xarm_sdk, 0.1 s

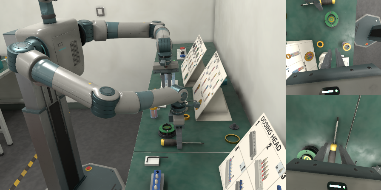R 686 -28 15, 0 0 -100, 28 -96 0, 50. L 563 196 166, 0 0 -100, -94 -33 0, 16. Base. Camera 963 -1026 780, -37 82 -44, 93 37 -9
right.set_servo_cartesian([685.5, -27.5, 14.7, 179.9, 0.0, 16.4])
right.set_gripper_position(332)
left.set_servo_cartesian([562.6, 195.9, 165.6, -179.9, 0.0, -70.6])
left.set_gripper_position(106)
base.move(0.0, 0.0, 0.0)

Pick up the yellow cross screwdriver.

right.set_servo_cartesian([685.6, -27.8, 14.7, 179.9, 0.0, 16.4])
right.set_gripper_position(67)
left.set_servo_cartesian([562.7, 195.9, 165.5, -179.8, 0.1, -70.6])
